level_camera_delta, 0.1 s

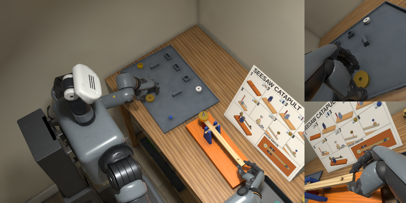R 219 1448 620, -47 37 80, 88 23 41, 7, tips 17 29 123, 25 58 125, 6 45 63, -14 43 56. L -174 1524 1048, 0 100 0, -77 0 -63, 58, tips 17 -10 124, 27 -84 125, 6 -84 125, -13 -40 66. Camera 1562, -9 83 55, 99 11 0

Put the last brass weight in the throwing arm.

R500500500500500500493t504516495i499484494m500500500r500500500 L500500501500484500501t500500500i500500500m500500500r500500500
